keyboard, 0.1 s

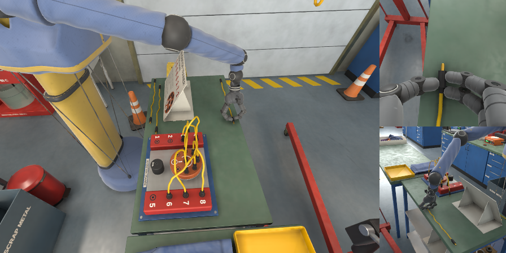R 251 799 759, 2 92 -39, -100 0 -6, 9, tips 0 -18 159, 15 13 160, -15 13 159. Base. Camera 808, -1 75 66, 100 1 0

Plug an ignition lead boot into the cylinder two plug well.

> a1 r6 s1 x9 thumb 0 2 -2 index 0 -1 -1 middle 0 -2 -1
